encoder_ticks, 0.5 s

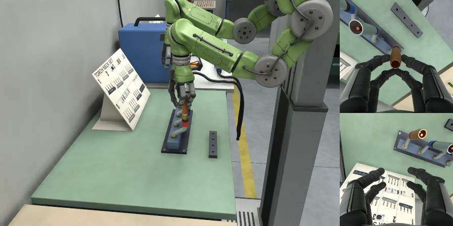R joints 0 -44 81 79 129 140 17, 415 -186 251, 13 5 -99, -34 94 0, 50, tips 18 -33 146, 18 33 146, -18 32 146, -18 -33 146. L joints -17 -47 64 96 119 149 86, 328 124 202, 0 0 -100, -64 77 0, 19, tips 18 16 146, 18 -19 146, -18 -7 146, -18 3 146. Torso joints 845. Base. Camera 230 1089 652, 13 -88 -45, -99 -13 -3
2049,1548,2968,2952,3513,3642,2240,50,18,-33,146,18,33,146,-18,32,146,-18,-33,146,1859,1517,2774,3142,3405,3740,3022,19,18,16,146,18,-19,146,-18,-7,146,-18,3,146,845,0,0,2048

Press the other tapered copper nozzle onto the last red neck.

2048,1548,2968,2952,3513,3642,2240,50,18,-33,146,18,33,146,-18,33,146,-18,-34,146,1859,1532,2733,3155,3428,3712,3044,4,18,-1,138,18,6,135,-18,18,132,-18,-21,131,845,0,0,2048
